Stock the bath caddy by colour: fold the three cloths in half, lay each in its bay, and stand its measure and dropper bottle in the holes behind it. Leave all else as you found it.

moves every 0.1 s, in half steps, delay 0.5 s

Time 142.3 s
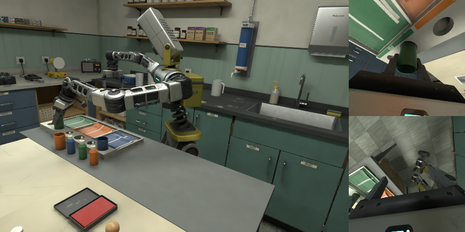C518 R407577597506600494575500566109e439528663 L360601505458591499502500400043e443558467

L502504499
L500508500e501496497
L500512500
L500512500
L500512500
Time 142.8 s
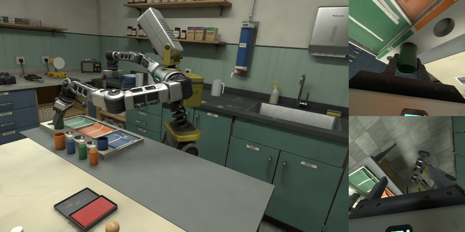C518 R407577597506600494575500566109e439528663 L360602505458591499502500400043e444558467

L500510500
L500506500
hold
hold
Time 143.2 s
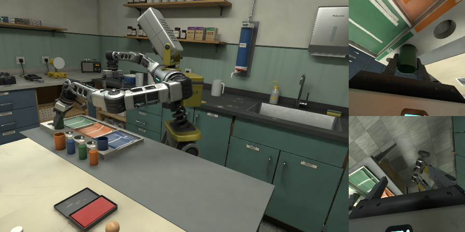C518 R407577597506600494575500566109e439528663 L360604505458591499502500400043e444559467

L500500500500500500515
hold
hold
hold
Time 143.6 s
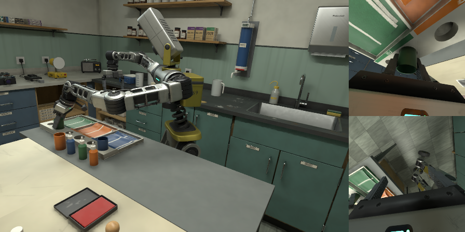C518 R407577597506600494575500566109e439528663 L360606505458591499502500400043e444559467

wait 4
L500492500
L502482499500500500505
L504468500499500498500
L507458497
L513450491500500496500
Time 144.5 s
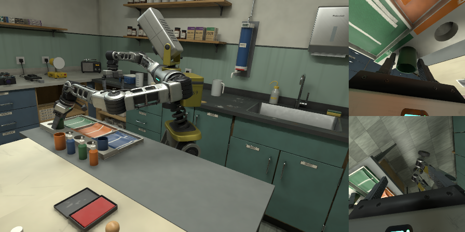C518 R407577597506600494575500566109e439528663 L360606505458591499502500400058e444559467

L522452479500500494500
L529460463501500491500
L533472451501500491500
L532486443501500491504
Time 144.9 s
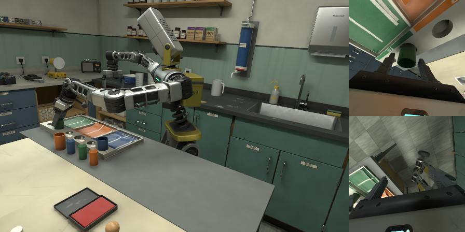C518 R407577597506600494575500566109e439528663 L361599505459591499502500400063e444556466

L532496443499500492500
L531502441499500492500e527496459
L530502439501500491500e529494459
L529502435501500491500
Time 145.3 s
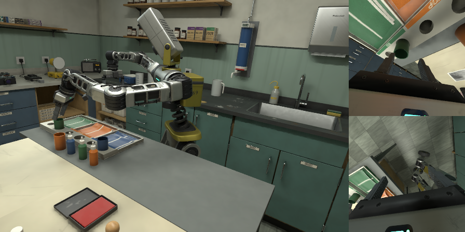C518 R407577597506600494575500566109e439528663 L366591498464593499502500400063e446553460

L529502435499500492500
L526500439500500494500
L525502443500500494500
L523514448500500494500
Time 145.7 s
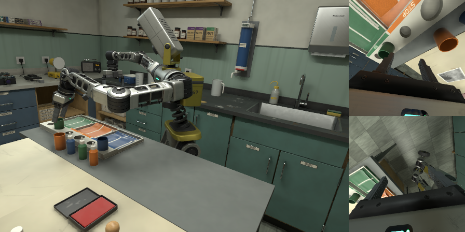C518 R407577597506600494575500566109e439527663 L373590485469595499502500400067e452552451

L521528453500500496500
L515544466
L510554481
L503556492
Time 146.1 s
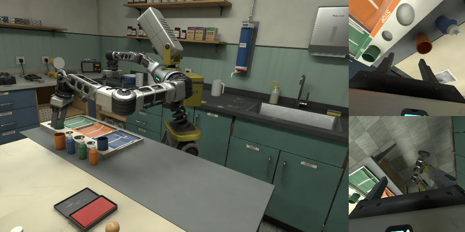C518 R407577597506600494575500566109e439528663 L379591472474597499502500400067e458552444

L501550497
L500536500
L500522500
L500510500
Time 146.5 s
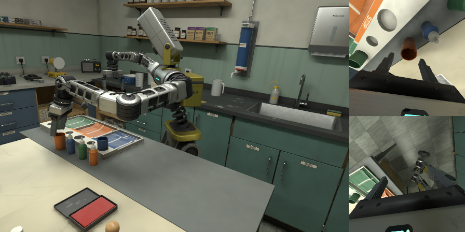C518 R407577597506600494575500566109e439528663 L382599465476597500502500400067e462556440

hold
hold
hold
L500500500500500500495
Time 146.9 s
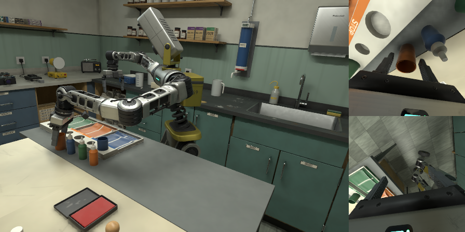C518 R407577597506600494575500566109e439528663 L382607464476597500502500400067e463560441

hold
hold
L500500500500500500495
hold
L500500500500500500495
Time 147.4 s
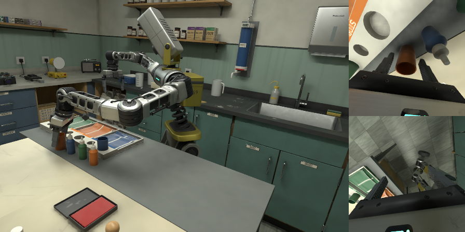C518 R407577597506600494575500566109e439528663 L382608465476597500502500400065e463560441

hold
hold
L500500500500500500495
hold
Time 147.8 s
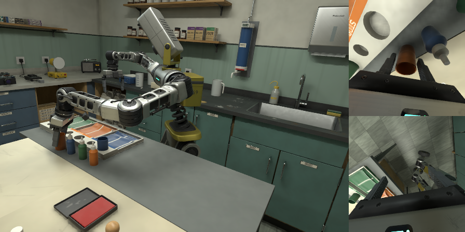C518 R407577597506600494575500566109e439528663 L382608465476597500502500400057e463560441

L500500500500500500495
hold
L500500500500500500495
hold
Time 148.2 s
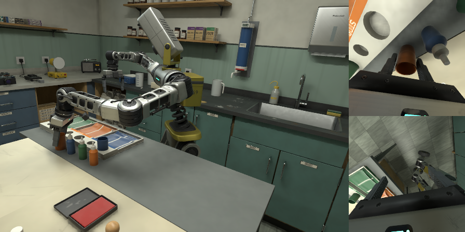C518 R407577597506600494575500566109e439528663 L382608465476597500502500400047e463560441

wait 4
L498496501
L498490501
L500480500e499484496
L503474501
L503470501
L504468505
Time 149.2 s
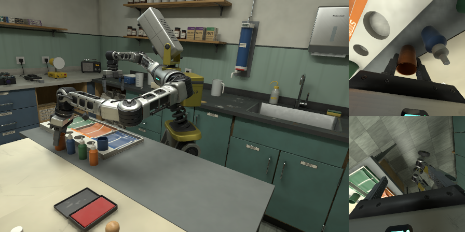C518 R407577597506600494575500566109e439528663 L382608464476597499502500400043e463560441

L509468512
L516472520
L520480524
L522488528
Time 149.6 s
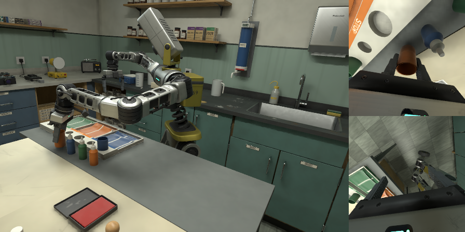C518 R407577597506600494575500566109e439528663 L382603465476597500502500400043e463557440

L522496530
L524500529
L525502531
L525502531
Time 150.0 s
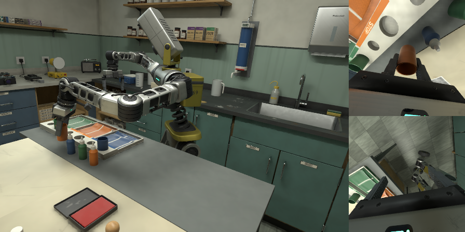C518 R407577597506600494575500566109e439528663 L385597468476597499502500400043e464555439

L522502530
L518502525
L514510520
L513518516
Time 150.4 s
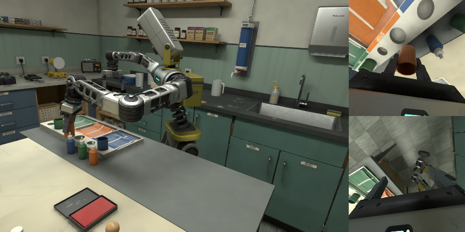C518 R407577597506600494575500566109e439528663 L390596475476597499502500400043e465556439

L508516510
L505512507
hold
hold
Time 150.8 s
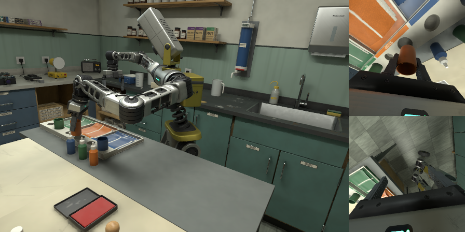C518 R407577597506600494575500566109e439528663 L394597480476597499502500400043e465557439

hold
hold
L498502501
L498506501
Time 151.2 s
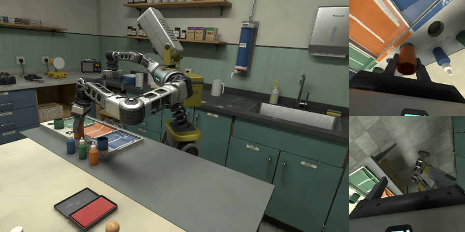C518 R407577597506600494575500566109e439528663 L396600482476597499502500400043e465559439

L497508499
L499508498
L500508500
L500508500
L500508500
hold
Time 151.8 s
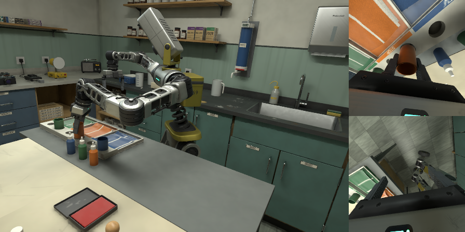C518 R407577597506600494575500566109e439528663 L395601482476597500502500400043e465559439

hold
hold
L500502500
L500506500
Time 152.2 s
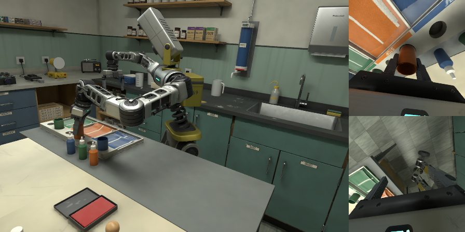C518 R407577597506600494575500566109e439528663 L395603482476597500502500400043e465560439

L500510500
L500512500
L500512500
L500512500
L500508500
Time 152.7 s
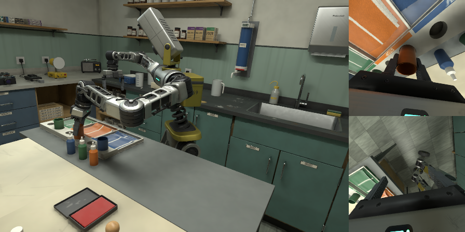C518 R407577597506600494575500566109e439528663 L395603482476597499502500400043e465560439

L500506500
hold
hold
hold
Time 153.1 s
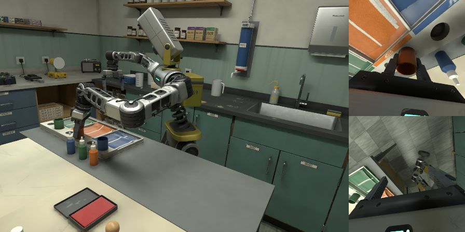C518 R407577597506600494575500566109e439528663 L395606482476597500502500400043e466561439

hold
L500502500500500500515
hold
hold
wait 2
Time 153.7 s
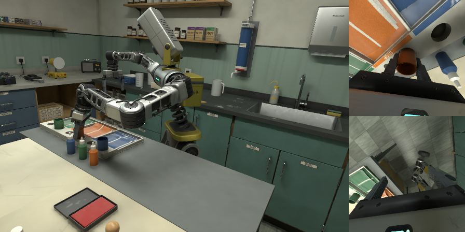C518 R407577597506600494575500566109e439528663 L395606482476597499502500400043e466562439

L500498500
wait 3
L500492500
L500482500
L502470499e497480497
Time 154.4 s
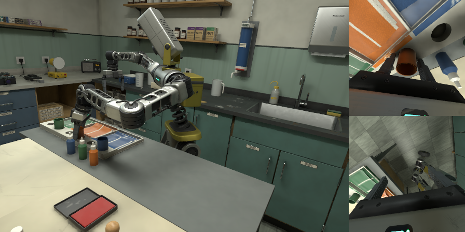C518 R407577597506600494575500566109e439528663 L395607482476597499502500400058e466562439

L502460499
L505452496
L507446491500500500503
L508448477
L509454462500500500495
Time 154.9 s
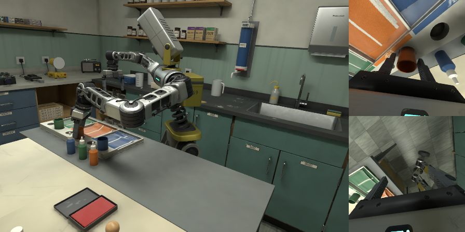C518 R407577597506600494575500566109e439528663 L395603482476597499502500400058e465560439

L510470449
L510486443500500500495
L510496436500500500497
L507500435
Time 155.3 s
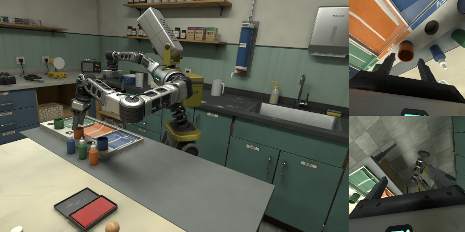C518 R407577597506600494575500566109e439528663 L397592480475597499502500400061e466555437

L503502441
L496508452
L491528467
L489550478499500498503
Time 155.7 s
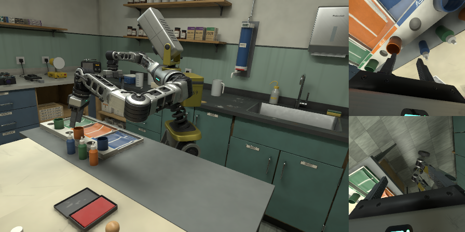C518 R407577597506600494575500566109e439528663 L399588468475597499502500400053e472553432

L494562490e504516500
L497562499500500500496
L500556500
L500546500
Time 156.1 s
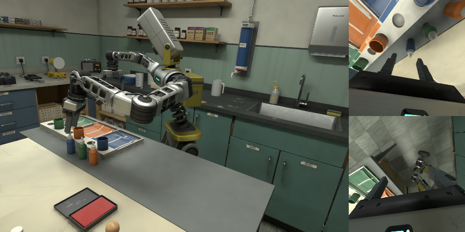C518 R407577597506600494575500566109e439528663 L399590457475597500502500400053e477554430

L500532500
L500520500
L500508500
hold
